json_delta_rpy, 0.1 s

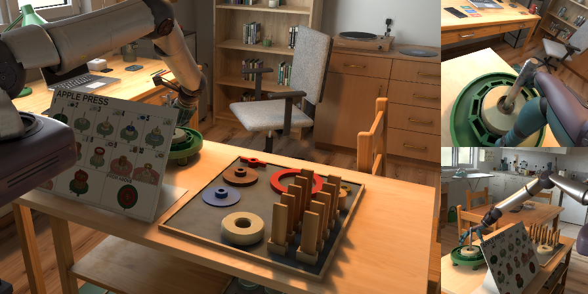R 731 64 103, -11 29 -95, 91 42 2, 96, tips 15 -19 119, 21 111 122, 4 114 121, -12 113 118, -28 111 98. Base. Camera -425 -663 651, 82 39 -41, 43 -90 1

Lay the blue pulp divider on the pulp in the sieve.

{"arm": {"position": {"x": -9.0, "y": -20.0, "z": 3.1}, "rotation": {"roll": 0.2, "pitch": 0.1, "yaw": -2.8}}}
